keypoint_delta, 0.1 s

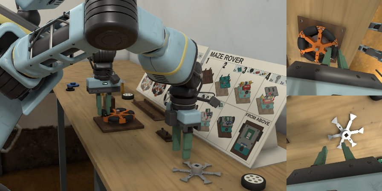R 108 380 867, 0 100 0, 36 0 -93, 46. L -135 377 1188, 0 100 0, -94 0 -35, 19. Base. Camera 430, 0 26 97, 100 -2 0

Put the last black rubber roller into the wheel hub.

R503500498499500500499500500 L500501500505500502496500498 B500500500
